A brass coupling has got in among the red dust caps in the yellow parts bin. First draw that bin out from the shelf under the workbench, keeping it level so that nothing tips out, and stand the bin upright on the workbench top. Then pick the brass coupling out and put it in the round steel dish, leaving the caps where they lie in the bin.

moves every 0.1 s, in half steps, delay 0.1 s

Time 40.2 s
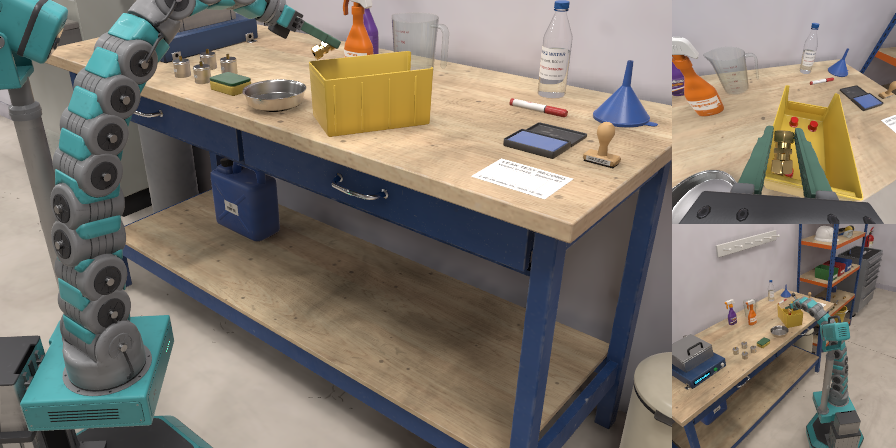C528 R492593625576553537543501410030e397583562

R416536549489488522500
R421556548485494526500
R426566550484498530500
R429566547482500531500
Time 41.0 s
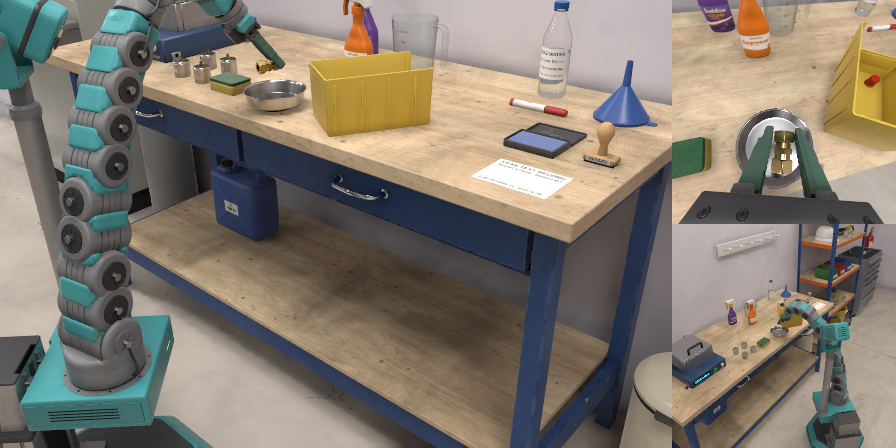C528 R461613644551581529549500413030e395586581

R487514510497500506500
hold
hold
hold
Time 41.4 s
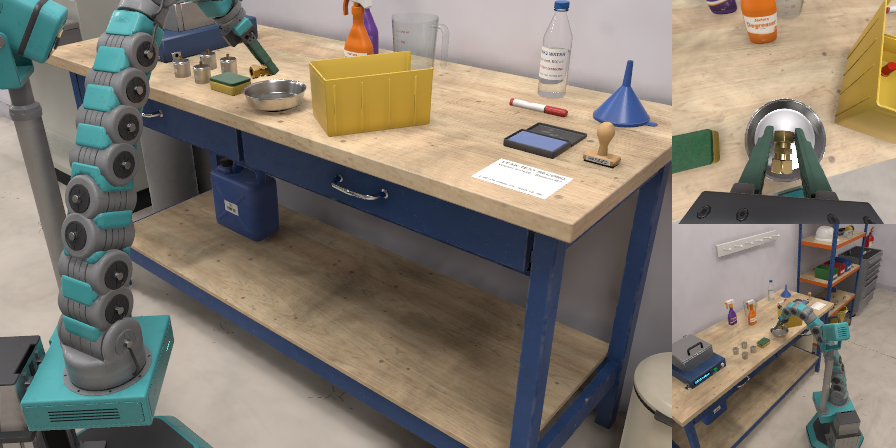C528 R459616646547584527549500413030e396587583

R504514498
R512532500500502500500
R516546502
R519550506
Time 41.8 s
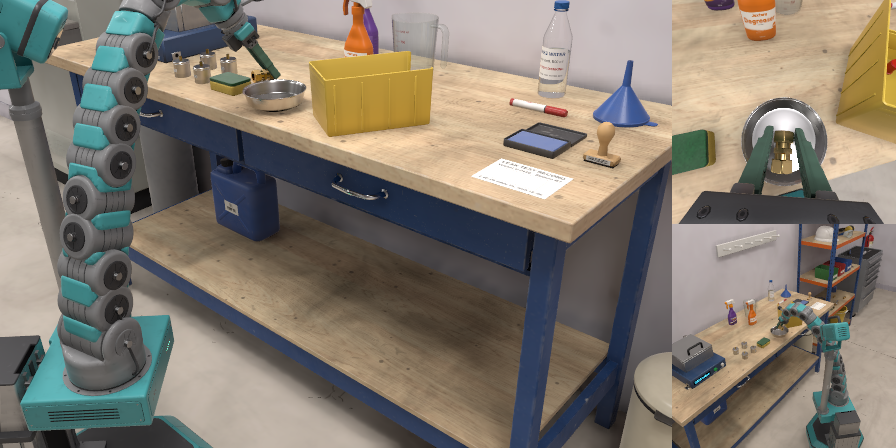C528 R461621646548584527548500412030e396587582

R515544504
R508530503e510506497
R504518501e508504499
R502508502e504504501
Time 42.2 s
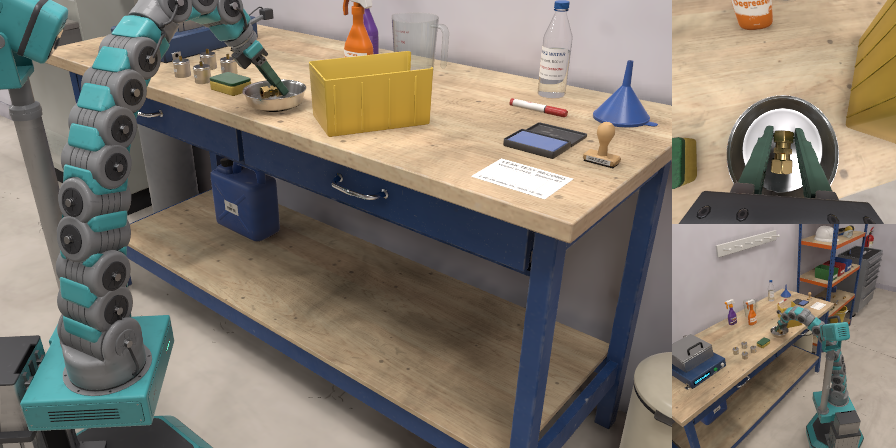C528 R464630647547584526548500412030e398588581

R502502498e502502504
Re501500504
hold
hold
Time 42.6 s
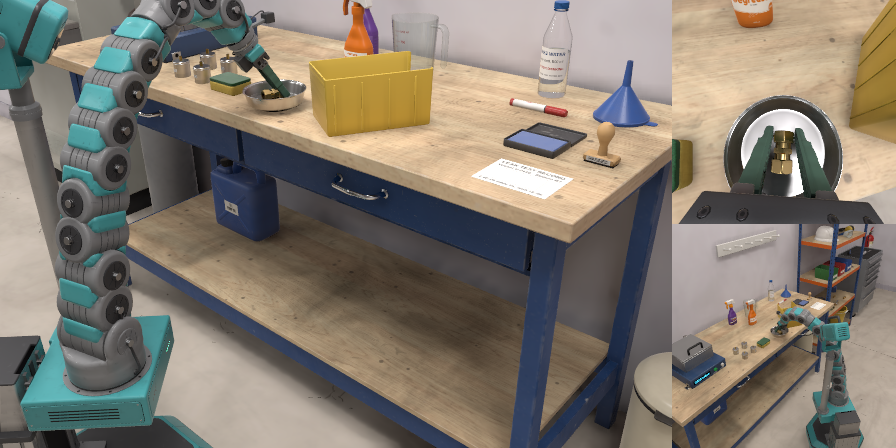C528 R464631648548584527548500412030e398589580

R500500498500502500514
R500500498500500500512
hold
R500500498500500500500
